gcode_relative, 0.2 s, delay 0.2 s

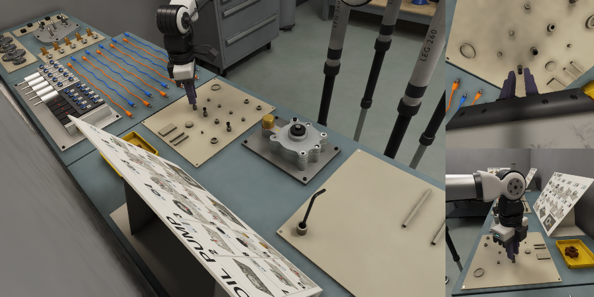R 694 -156 45, 0 0 -100, 50 87 0, 18. Base. Camera 923 521 527, -28 -65 -71, -85 51 -13

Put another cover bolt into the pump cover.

G91 G1 X0.0 Y-0.1 Z-4.2 A0.0 B0.0 C0.0 S21.4
